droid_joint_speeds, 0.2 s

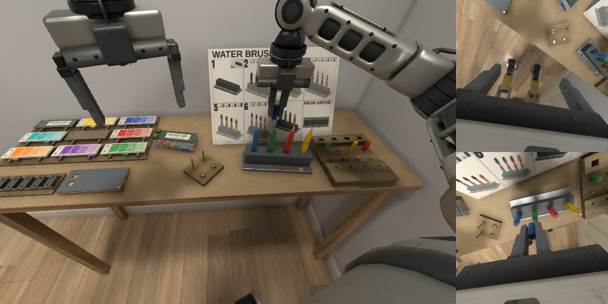R joints 80 59 -63 101 88 -109 67, 439 -310 186, 0 0 -100, -46 -89 0, 13. L joints 108 10 -80 85 107 -104 79, 403 -15 293, 0 0 -100, 0 -100 0, 110. Torso joints 373. Camera 114 -33 449, 65 -29 -71, -41 -91 0

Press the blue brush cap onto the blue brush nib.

[0.35, -0.28, -0.54, -0.04, 0.10, 0.25, 0.33, 1.00, 0.00, 0.00, 0.00, 0.00, 0.00, 0.00, 0.01, 0.00, -0.001]
